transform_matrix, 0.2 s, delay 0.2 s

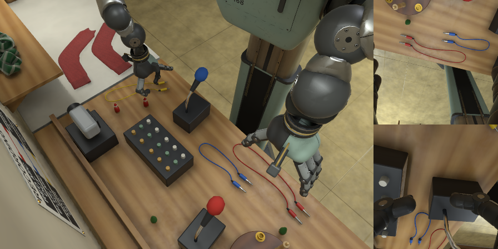R 282 -274 166, -5 16 -99, -98 -19 2, 35, tips 0 -30 128, 23 102 130, 0 22 131, -23 102 130. L 418 246 446, 0 0 -100, 0 -100 0, 126, tips 0 76 145, 23 -74 147, 0 -74 147, -23 -74 147. Base. Camera 737 265 1004, -41 -34 -85, -63 78 -1
right matrix: 0.181 -0.982 -0.053 0.282 -0.969 -0.187 0.159 -0.274 -0.166 0.022 -0.986 0.166; gripper: 0.035; thumb: 0.000 -0.030 0.128; index: 0.023 0.102 0.130; middle: 0.000 0.022 0.131; ring: -0.023 0.102 0.130
left matrix: 1.000 0.001 -0.002 0.418 0.001 -1.000 0.000 0.246 -0.002 0.000 -1.000 0.446; gripper: 0.126; thumb: 0.000 0.076 0.145; index: 0.023 -0.074 0.147; middle: 0.000 -0.074 0.147; ring: -0.023 -0.074 0.147
base: 0.000 0.000 0.000

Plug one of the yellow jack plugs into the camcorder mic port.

right matrix: 0.579 -0.803 -0.139 0.217 -0.787 -0.595 0.161 -0.311 -0.212 0.016 -0.977 0.103; gripper: 0.021; thumb: 0.000 -0.020 0.126; index: 0.023 0.101 0.131; middle: 0.000 0.014 0.127; ring: -0.023 0.101 0.131
left matrix: 1.000 0.001 -0.001 0.418 0.001 -1.000 -0.001 0.246 -0.001 0.001 -1.000 0.446
